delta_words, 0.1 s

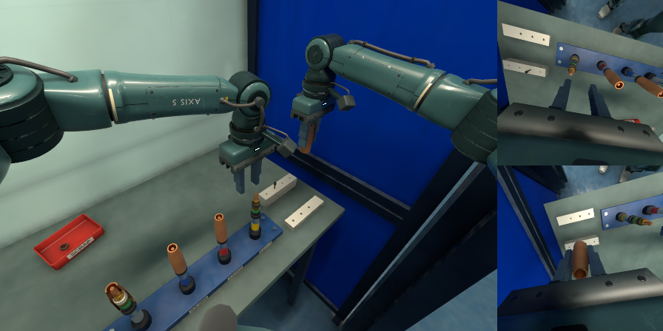R 152 321 492, -1 100 -1, -75 -1 -66, 27. L -2 356 367, -1 100 0, -75 -1 -66, 34. Base. Camera 594, 0 64 77, 100 0 0

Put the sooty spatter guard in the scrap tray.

R right 13 down 6 away 12 tipaway 0 close 13 L right 20 down 35 away 10 tipaway 0 B500500500
